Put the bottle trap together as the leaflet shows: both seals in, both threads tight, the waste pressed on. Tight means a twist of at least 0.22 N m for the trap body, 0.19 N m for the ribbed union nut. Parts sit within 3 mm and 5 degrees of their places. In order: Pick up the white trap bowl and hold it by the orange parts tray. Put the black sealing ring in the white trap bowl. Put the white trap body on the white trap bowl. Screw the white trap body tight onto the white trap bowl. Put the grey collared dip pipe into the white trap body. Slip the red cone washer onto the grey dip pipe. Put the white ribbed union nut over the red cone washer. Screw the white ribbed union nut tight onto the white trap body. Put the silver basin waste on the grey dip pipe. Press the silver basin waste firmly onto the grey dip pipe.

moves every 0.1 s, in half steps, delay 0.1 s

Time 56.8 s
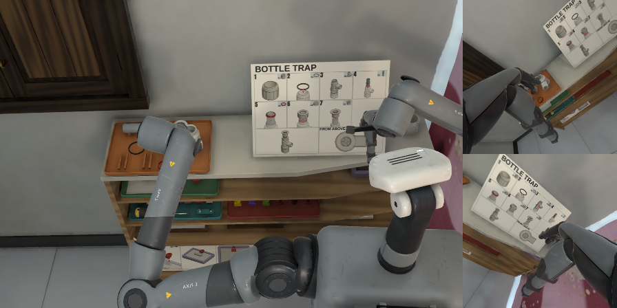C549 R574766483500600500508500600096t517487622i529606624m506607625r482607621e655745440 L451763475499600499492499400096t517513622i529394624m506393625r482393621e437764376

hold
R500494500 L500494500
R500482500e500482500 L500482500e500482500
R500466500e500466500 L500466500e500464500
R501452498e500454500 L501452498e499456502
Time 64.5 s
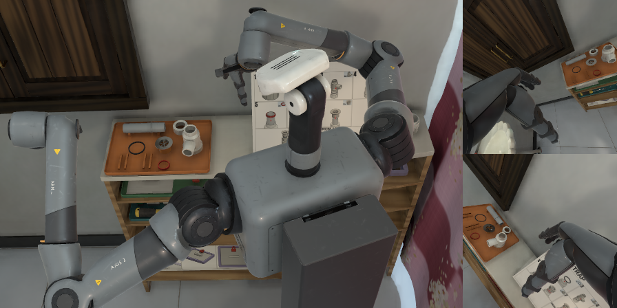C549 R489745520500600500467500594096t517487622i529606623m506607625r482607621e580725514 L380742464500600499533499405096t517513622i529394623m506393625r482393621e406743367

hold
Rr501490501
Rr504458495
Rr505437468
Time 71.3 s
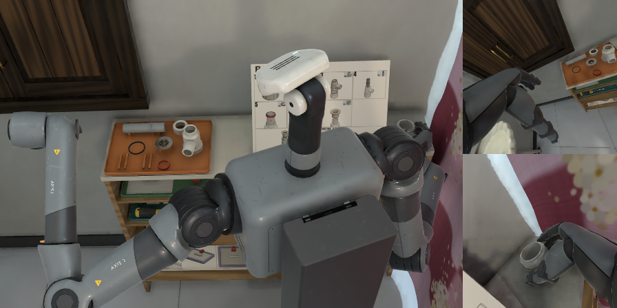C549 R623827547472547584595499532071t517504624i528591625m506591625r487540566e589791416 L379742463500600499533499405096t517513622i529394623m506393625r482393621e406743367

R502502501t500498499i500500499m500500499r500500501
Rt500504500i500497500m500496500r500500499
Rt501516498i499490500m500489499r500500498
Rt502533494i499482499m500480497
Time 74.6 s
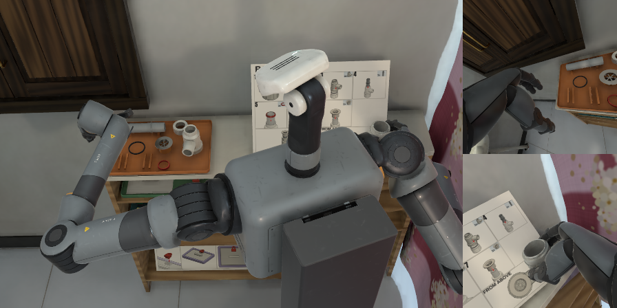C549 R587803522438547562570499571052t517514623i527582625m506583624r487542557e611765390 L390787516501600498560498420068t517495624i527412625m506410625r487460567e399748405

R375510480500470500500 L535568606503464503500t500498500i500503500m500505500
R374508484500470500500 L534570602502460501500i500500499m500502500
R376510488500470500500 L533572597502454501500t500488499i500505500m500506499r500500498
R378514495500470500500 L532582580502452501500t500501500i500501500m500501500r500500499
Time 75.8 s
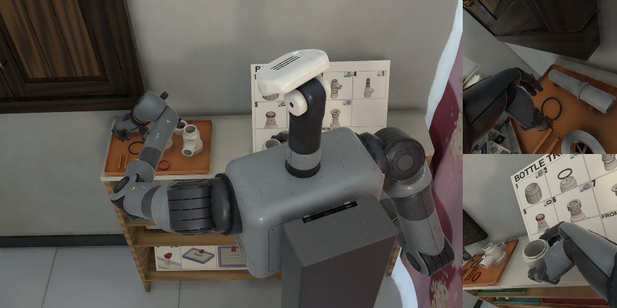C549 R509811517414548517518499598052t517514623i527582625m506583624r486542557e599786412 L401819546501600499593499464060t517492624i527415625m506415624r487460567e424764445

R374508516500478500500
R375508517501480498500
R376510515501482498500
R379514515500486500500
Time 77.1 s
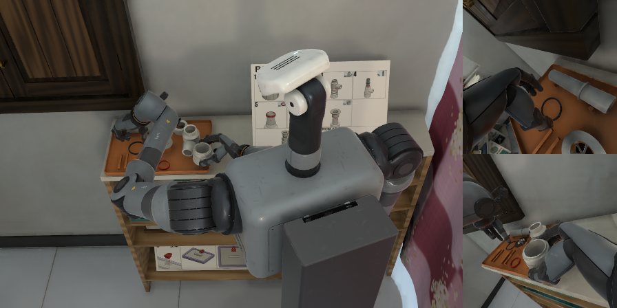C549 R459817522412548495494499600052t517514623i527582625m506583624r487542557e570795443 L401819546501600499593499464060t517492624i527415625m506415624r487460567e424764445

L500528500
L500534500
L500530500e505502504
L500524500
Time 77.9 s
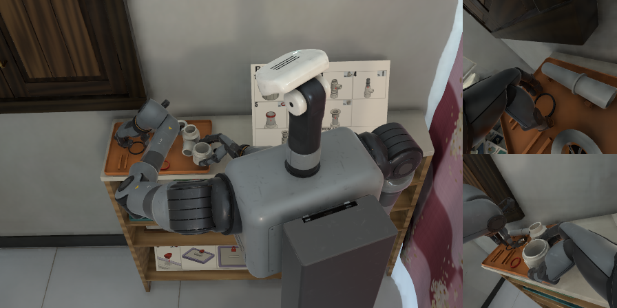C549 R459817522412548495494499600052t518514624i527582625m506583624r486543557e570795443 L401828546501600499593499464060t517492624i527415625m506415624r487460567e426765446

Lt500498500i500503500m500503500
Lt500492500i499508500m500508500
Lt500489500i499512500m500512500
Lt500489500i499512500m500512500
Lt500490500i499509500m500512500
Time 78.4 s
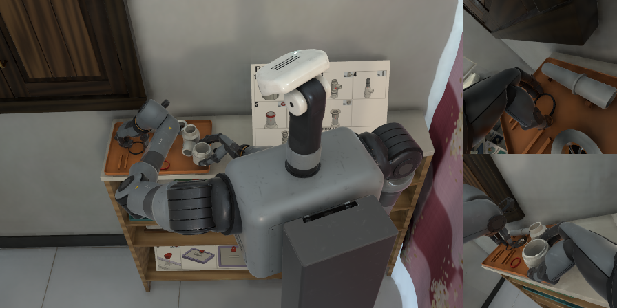C549 R459817522412548495494499600052t518514624i527582625m506583624r486543557e570795443 L401828546501600499593499464045t517485624i526423625m506424624r487460567e426765446

Lt500498500i500502500m500501500
L501504498t500494499i500502499m500503499r500500498
R502500501t502535491 L501504498t501494499i500502499m500503498r500500497
R508500506501496496500 L501494498
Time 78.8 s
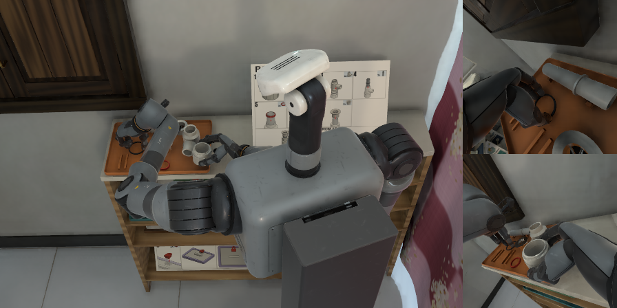C549 R459817522412548495494499600052t518514624i527582625m506583624r486543557e570795443 L401828546501600499593499464040t517482624i526427625m506425625r487460566e426765446

R512498510501494493500e524498531 L503482500r500500497
R515498513501492493500 L504468501500502500500t500498499m500502499r500500497
R517500511502492494500 L513458498500504500500t500500499i500499500m500501499
R517500511502492494500e529492540 L536446491500510500500m500501500r500499498
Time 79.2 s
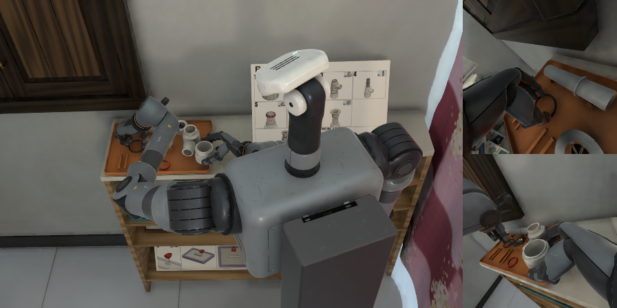C549 R462817524415552492489498599052t517514624i527582625m506583624r486543557e575795450 L401823546501600499593499463037t517481623i526429624m506426624r487460562e424765445

R513498509501492493500e530490542 L558438484500516500500
R509498505e518492526 L579436478500522500500
R503498503 L593438474500526500500t500499500
L600446470497530500500t500498500i500501500m500502499r500500499e486502480
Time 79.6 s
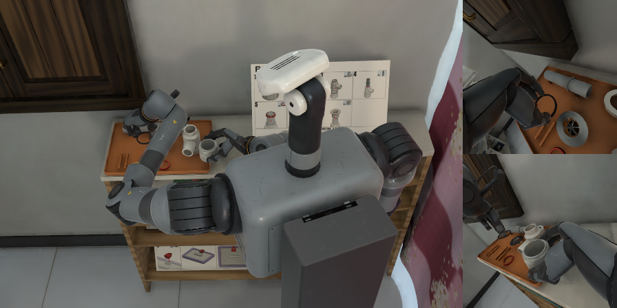C549 R464817526417555488485498599052t517514624i527582625m506583624r486543557e579793455 L413811543501600500588500453038t517481623i526428624m506426625r487459560e420765440

L604454471497534500500t500495500i500504500m500504499e489502485
L607462468498536499500t500494500m500504500r500499498e495504485
L496502502500498500500t500500501i500500501m500501501r500501507
Lt500497501i500504501m500503501
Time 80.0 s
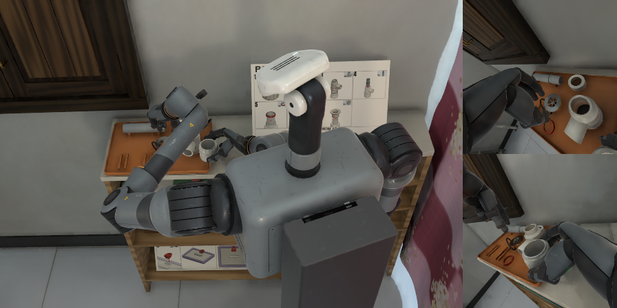C549 R464816526417555488485498599052t517514624i527582625m506583624r486543557e579793455 L436801537500600500574500433029t517476623i526431624m506430624r487458559e419766437

Li500504500m500504500
Lt500495500
Lt500497499i500503499
Lt500494498i500503499m500502499r500500499
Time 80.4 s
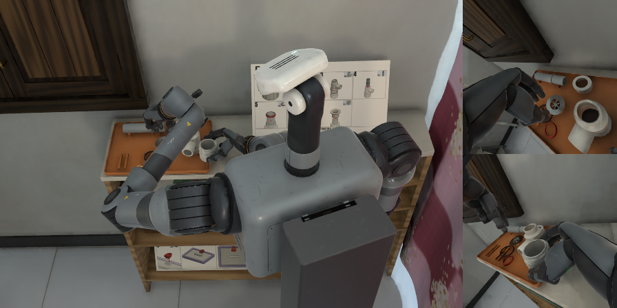C549 R464817526417555488485498599052t517514624i527582625m506583624r486543557e579793455 L428804539500600499580500439024t517474624i525434625m506433624r487460566e419766437

L491506498499508502500t500497499
L478518495496520505500t500501500i500499500m500499500
L474522494494526508500t500509501i501490501m500492501r500500501
L477520493494528508500t500504501i500495501m500497501
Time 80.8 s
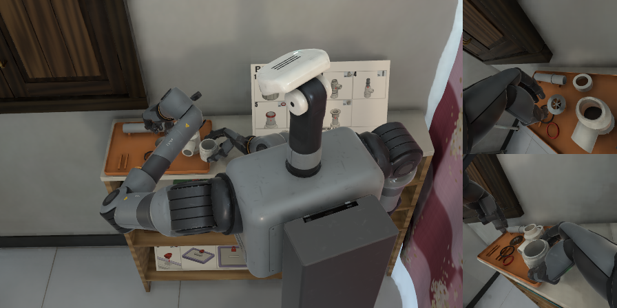C549 R464817526417555488485498599052t517514624i527582625m506583624r486543557e579793455 L426806538497600498573500432020t517471623i525436624m506434624r487460566e416765434

L483520496494528508500t500507501i501492501m500494501
L484520494494528508500t500501500i500498500m500498500
L480524493494534508500t500506500i501494500m500494500
L475534492492540509500t500511500i501491500m500490500
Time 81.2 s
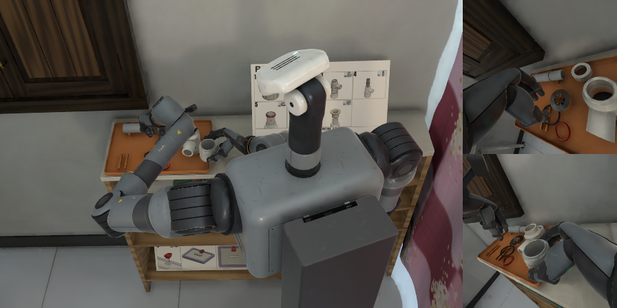C549 R464817526417555488485498599052t517514624i527582625m506583624r486543557e579793455 L421810537490599494557500418033t517478624i526428625m506428625r487460567e413763431

L478538492492534509500t500512500i501490500m500489500e482486484
L485536493495522506500
L493524496499510502500
hold
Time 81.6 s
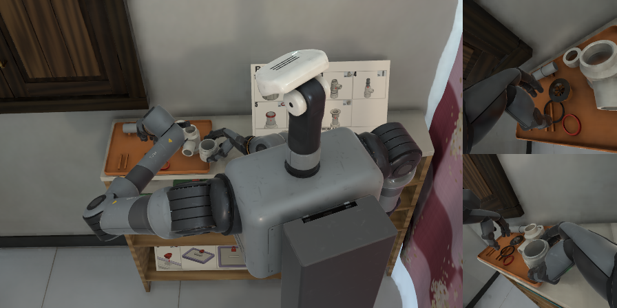C549 R464817526417555488485498599052t517514624i527582625m506583624r486543557e579793455 L417818535483598492538499407055t517489624i527418625m506417625r487460567e410761428

L500502500i500499500
L500500500
hold
L500508500497498500500t500501500i500499500m500499500
L502520501497496500500
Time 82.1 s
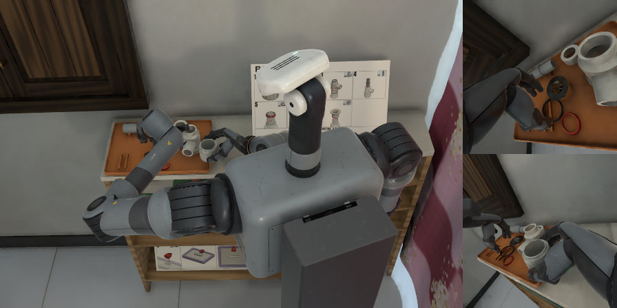C549 R464817526417555488485498599052t517514624i527582625m506583624r486543557e579793455 L417819535483598492538499407057t517490623i527417625m506416625r487460567e411762428

L499526502497496500500i500499500
L498528499
L496522499
L497516497
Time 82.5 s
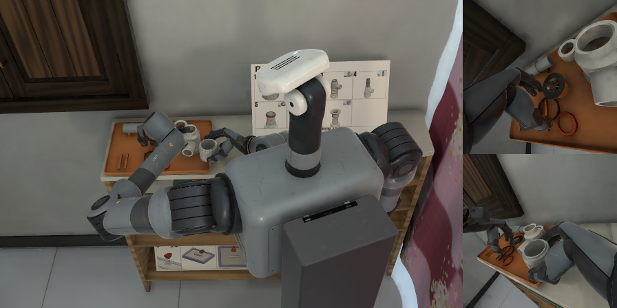C549 R464817526417555488485498599052t517514624i527582625m506583624r486543557e579793455 L417823535483598489540497408058t517491623i527416625m506415625r487460567e412763429

L498512499
L500510500
hold
hold
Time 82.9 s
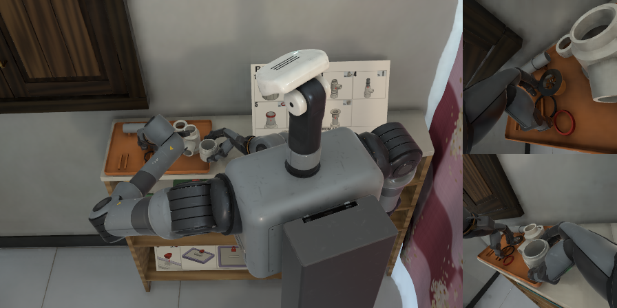C549 R464817526417555488485498599052t517514624i527582625m506583624r486543557e579793455 L416827535484598490540497408058t517491623i527416625m506415625r487460567e413764429

L500500500t500498500i500501500m500501500
Lt500493500i499506500m500507500
Lt500487500i499511500m500512500
Lt500488500i499512500m500512500
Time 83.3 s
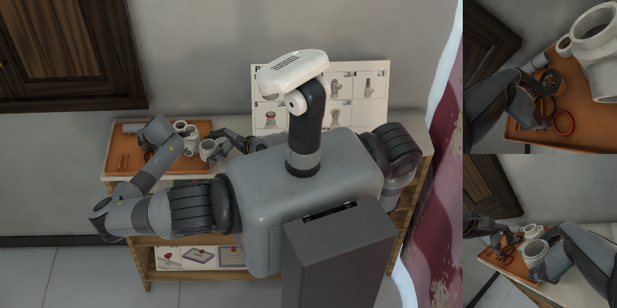C549 R464817526417555488485498599052t517514624i527582625m506583624r486543557e579793455 L416827535484598490540497408051t517487624i527419625m506419625r487460567e413764429

Rt502535491i500484498m500478493 Lt500490500i499512500m500512500
Lt500501500i500501500m500501500
Lt501495499i500501499m500501499r500500499
Lt501491498i500502499m500501498r500500497
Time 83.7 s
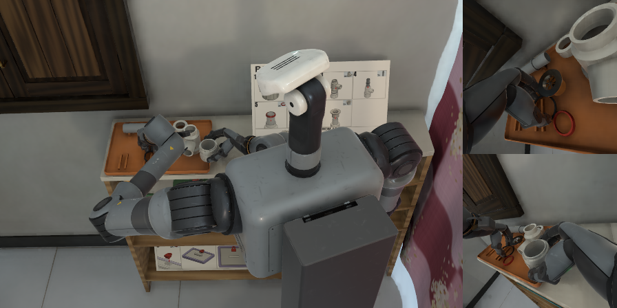C549 R464817526417555488485498599051t517514623i527581625m506583624r486543557e579793455 L416827535484598490540497408041t516484624i526426625m506426626r487460567e413764429

hold
Lt501490499i500505499m500504499r500500497
Lm500505499r500500497
Lt501491499r500500497
Lr500500497
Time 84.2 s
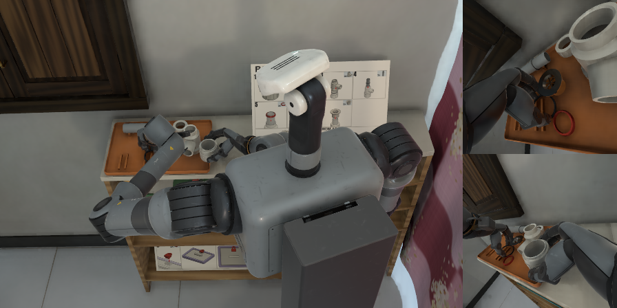C549 R464817526417555488485498599051t516514623i527581625m506583624r486543557e579793455 L416827535484598490540497408040t516483624i526426625m506426624r487460562e413764429

hold
L497494497r500499497
L495484496
L495474493501498498500
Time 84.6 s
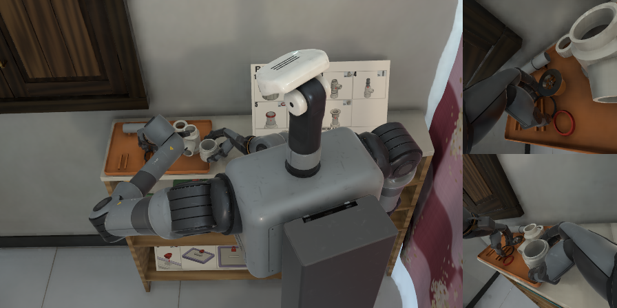C549 R464817526417555488485498599051t516514623i527581625m506583624r486543557e579793455 L416826535484598490540497408040t516483624i526426625m506426624r487459559e413764429

L497470492r500499498
L509458489501490496500
L530444486501480490500
L557440486500470487500e502500510
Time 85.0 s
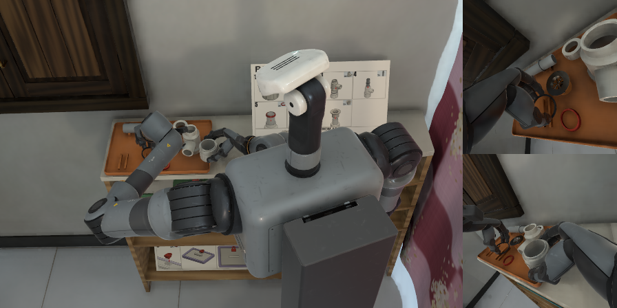C549 R464817526417555488485498599051t516514623i527581625m506583624r486543557e579793455 L416820533486598490543497410040t516483624i526426625m506426624r487458557e411763427

L577444487501464483500
L591450489501462483500
L598456489501460483500
L602462492501462483500
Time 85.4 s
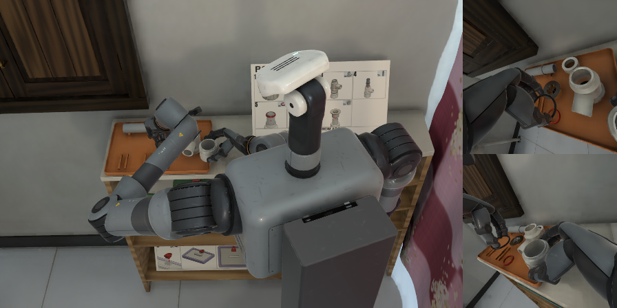C549 R464817526417555488485498599051t516514623i527581625m506583624r486543557e579794455 L431808530500600490563492423040t516483624i526426625m506426624r486458556e413765430

L602468492502468486500
L597480491500472487500e548520536
L592494491501478490500e546516532
L563510494500486494500
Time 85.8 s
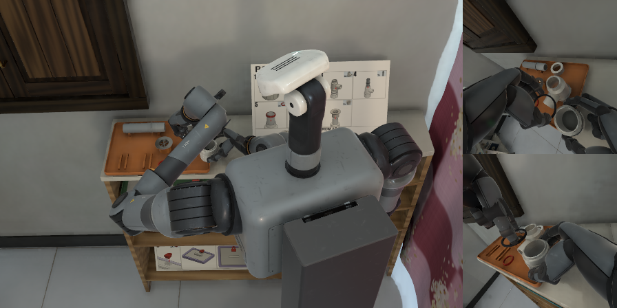C549 R464817526417555489485498599051t516514623i527581625m506583624r486543557e579793455 L453801529513599494579486441040t516483624i526426625m506426624r486458556e424770438

L531524498500494497500
L508522499
L500510500
hold
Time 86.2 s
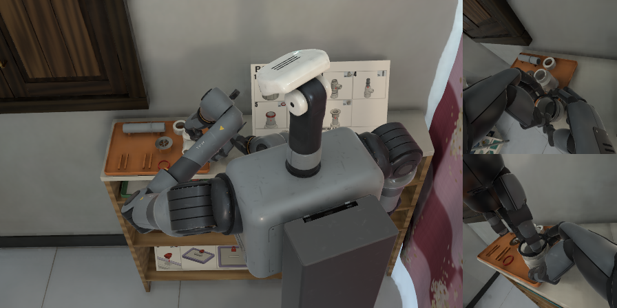C549 R464817526417555488485498599051t516514623i527581625m506583624r486543557e579793455 L462804528516599495582483446040t516483624i526426625m506426624r486458556e429773440

hold
L497504500503500497500
Rt504535491i500484498 L493508499504500495500
L494506498504500495500
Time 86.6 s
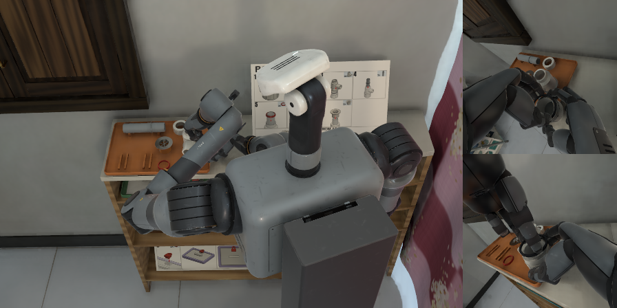C549 R464817526417555488485498599051t516514623i527581625m506583624r486543557e579793455 L462805528517598495582483446040t516483624i526426625m506426624r486458556e428773440

hold
hold
hold
hold
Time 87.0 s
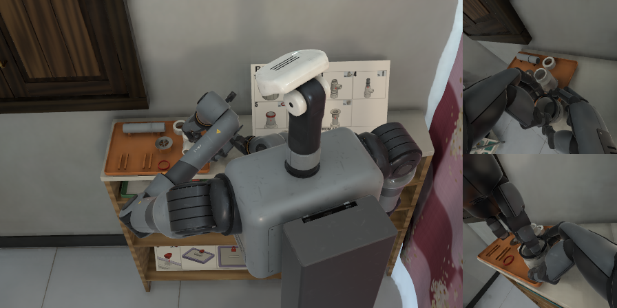C549 R464817526417555488485498599051t517514624i527581625m506583624r486543557e579793455 L461806528519598497582482445040t516483624i526426625m506426624r486458556e428774438

hold
L500502500
L501504498
L501506498
L502506501
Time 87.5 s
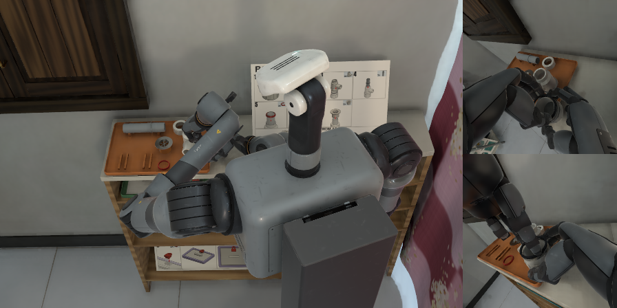C549 R464817526417555488485498599051t517514624i527581625m506583624r486543557e579793455 L461806528519598497582482445040t516483624i526426625m506426624r486458556e428774438

L500508503
L499508502
Lt502490499i500504500m500503500r500499500
hold
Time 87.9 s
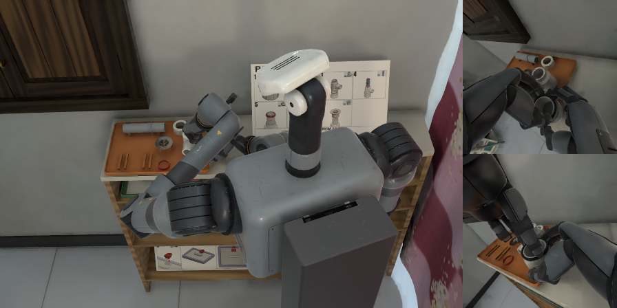C549 R464817526417555488485498599051t517514624i527582625m506583624r486543557e579793455 L461808528519598497582482445040t516484624i526427624m506427624r486458556e428774438

hold
hold
Lt502492499i500503499m500502499
Lt501497500i500501500m500501500
Lt500501500i500499500m500499500
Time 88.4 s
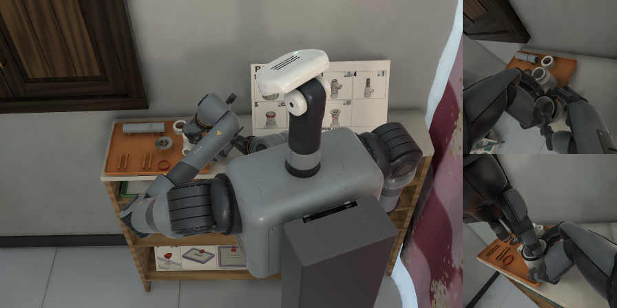C549 R464817526417555488485498599051t517514624i527582625m506583624r486543557e579793455 L461808528519598497582482445041t517484624i526427625m506427625r486457556e428774438

Lt500501500i500498500m500498500
Lt500502500i500498500m500497500
Lt500503500i500497500m500497500
Lt500506500i501493500m500494500r500501502
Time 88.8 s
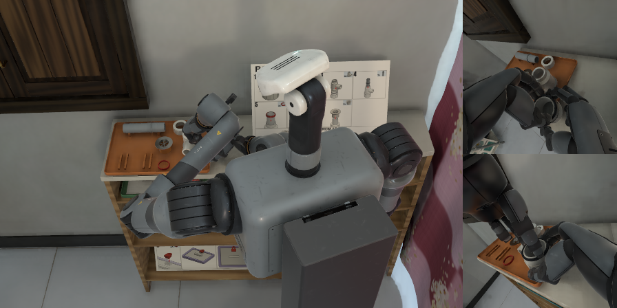C549 R464817526417555488485498599051t517514624i527581625m506583624r486543557e579793455 L461808528519598497582482445044t517485624i526425625m506424625r486457556e428774438

Lt500510500i501490500m500491500r500501505
Lt500510499r500501505
Li500496500r500501505
Ri500484498m499478493 L501498498t500501500r500501505
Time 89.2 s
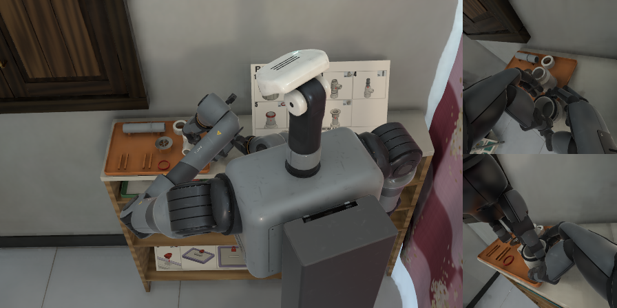C549 R464817526417555489485498599051t517514624i527581625m506583624r486543557e579793455 L461808528519598497582482445063t517495623i527415625m506416625r487458561e428774437

Ri500484498m499478493 L500482500t500497500r500501504
Ri500484498m499478493 L496466507500504503500t500495501i500501500m500501500r500501503
Ri500484498m499478493 L481456531502516510500m500502500
Ri500484498m499478493 L464458554504528517500t500494500i500503500m500504500r500500498
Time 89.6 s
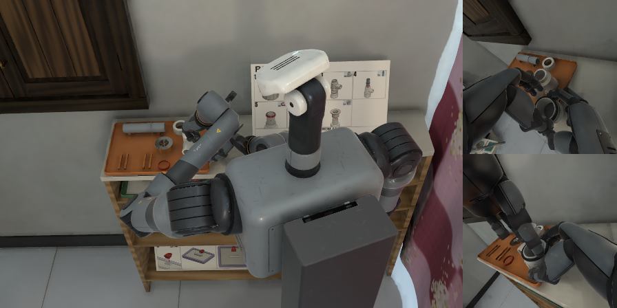C549 R464817526417555489485498599051t517514624i527581625m506583624r486543557e579793455 L461804529518598497581483444062t517493623i527415625m506415625r487459566e428773439

Ri500484498m499478493 L451470566506536521500t500499500i500500499m500501500r500500501
Ri500484498m499478493 L448484566507536522500t500496500i500502500m500502500r500500499e472458521
Ri500484498m499478493 L461506546505526515500t500501500i500499500m500499500r500500502
Ri500484498m499478493 L479520522503514505500
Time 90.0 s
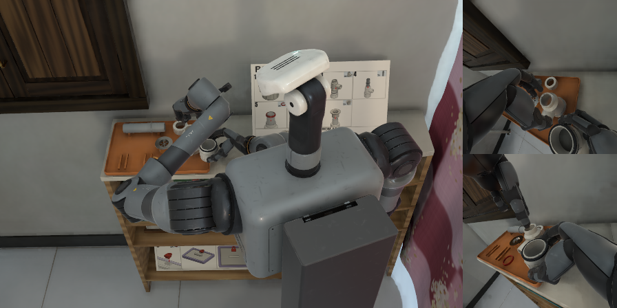C549 R464817526417555488485498599051t517514624i527581625m506583624r486543557e579793455 L451798542503600498567496426056t517490624i527416624m506418625r487460566e423765445

Ri500484498m499478493 L492518506502504501500
Ri500484498m499478493 L499506502502500501500m500499500
Ri500484498m499478493
Ri500484498m499478493
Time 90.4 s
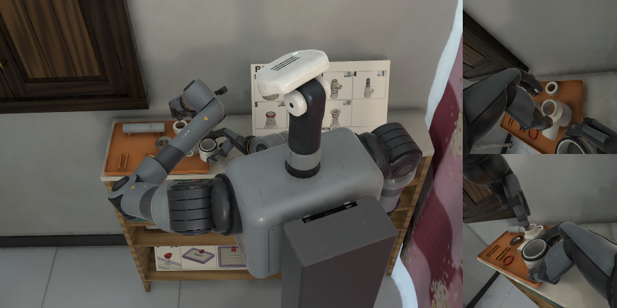C549 R464817526417555488485498599051t517514624i527581625m506583624r486543557e579794455 L448801545500600499563499422057t517490624i527416625m506417625r487460567e422764445

Ri500484498m499478493 L501504498
Ri500484498m499478493 L501516498
Ri500484498m499478493 L498530499
Ri500484498m499478493 L498534499
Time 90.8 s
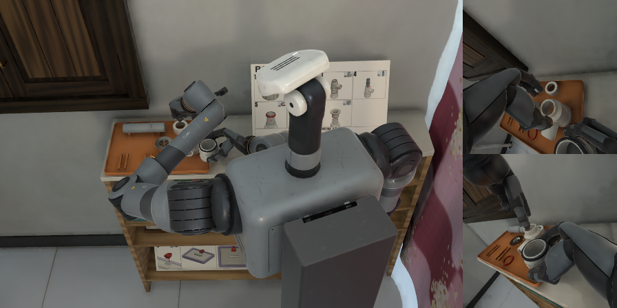C549 R464817526417555488485498599051t517514624i527581625m506583624r486543557e579793455 L448803545500600499563499422057t517490624i527416625m506416625r487460567e423765444

Ri500484497m499478493 L500532500
Ri500484497m499478493 L500524500
Ri500484498m499478493 L500514500
Ri500485498 L503506500
